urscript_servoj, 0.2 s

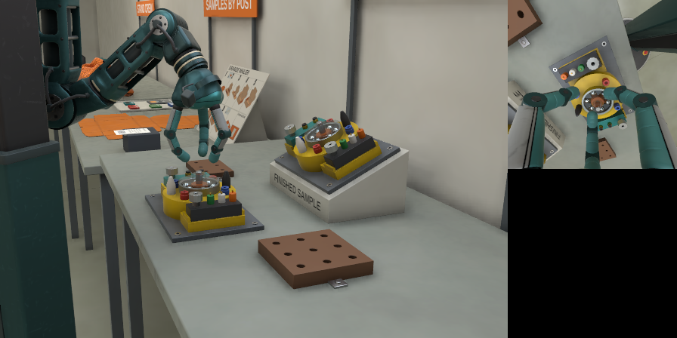R joints 66 -10 141 -18 -94 -158, 152 -249 143, 1 0 -100, 10 100 0, 43, tips 0 -32 152, 25 14 151, -25 14 151. Torso joints 796. Base. Camera -704 -847 400, 84 47 -27, 49 -87 0
servoj([1.1597, -0.1797, 2.4652, -0.3163, -1.6445, -2.7589])
rq_move(181)
set_thumb([0.000, -0.032, 0.152])
set_index([0.025, 0.014, 0.151])
set_middle([-0.025, 0.014, 0.151])
set_torso([0.796])
set_base([0.000, 0.000, 0.0000])

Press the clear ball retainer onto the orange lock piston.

servoj([1.3147, -0.0871, 2.4467, -0.3147, -1.7166, -2.7894])
rq_move(152)
set_thumb([0.000, -0.038, 0.152])
set_index([0.033, 0.019, 0.152])
set_middle([-0.033, 0.019, 0.152])
set_base([0.000, 0.000, -0.0003])
